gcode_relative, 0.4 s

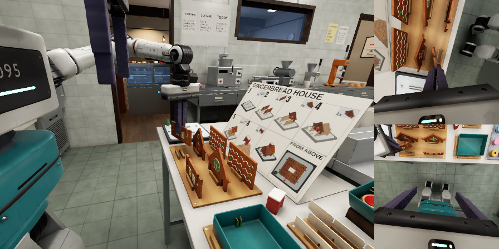R 303 36 1173, 0 0 -100, 0 -100 0, 128. L 455 270 961, 0 0 -100, -89 -45 0, 5. Camera 382 -320 1193, 15 93 -33, 99 -16 2

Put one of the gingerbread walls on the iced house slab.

T2 G91 G1 X12.8 Y34.7 Z10.7 A0.3 B0.2 C13.4 S5.2
